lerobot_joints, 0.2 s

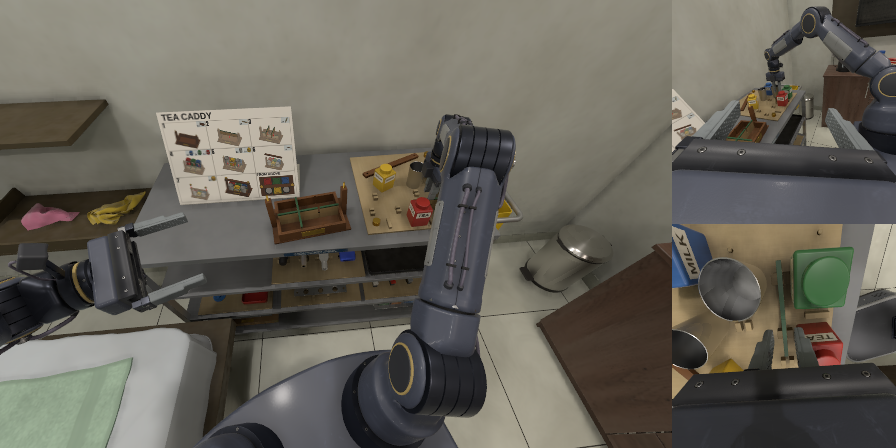R joints 24 44 -24 57 2 68 -114, 501 -558 87, 0 0 -100, -96 27 0, 26. L joints -2 7 -18 121 68 83 38, 364 95 329, 11 -99 -7, -98 -9 -20, 110. Torso joints 523. Base. Camera 43 -31 692, 58 -25 -77, -39 -92 0
{"right_j1.pos": 23.5, "right_j2.pos": 44.5, "right_j3.pos": -24.2, "right_j4.pos": 57.0, "right_j5.pos": 1.5, "right_j6.pos": 68.1, "right_j7.pos": -113.8, "right_grip.pos": 23, "left_j1.pos": -2.1, "left_j2.pos": 7.1, "left_j3.pos": -17.5, "left_j4.pos": 121.0, "left_j5.pos": 67.7, "left_j6.pos": 83.0, "left_j7.pos": 37.6, "left_grip.pos": 100, "t1.pos": 522.9, "forward.pos": 0.0, "left.pos": 0.0, "turn_left.pos": 0.0}

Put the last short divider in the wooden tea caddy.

{"right_j1.pos": 24.2, "right_j2.pos": 46.0, "right_j3.pos": -23.7, "right_j4.pos": 57.9, "right_j5.pos": 1.7, "right_j6.pos": 65.7, "right_j7.pos": -113.8, "right_grip.pos": 23, "left_j1.pos": -2.1, "left_j2.pos": 7.1, "left_j3.pos": -17.5, "left_j4.pos": 121.0, "left_j5.pos": 67.7, "left_j6.pos": 83.0, "left_j7.pos": 37.6, "left_grip.pos": 100, "t1.pos": 522.9, "forward.pos": 0.0, "left.pos": 0.0, "turn_left.pos": 0.0}
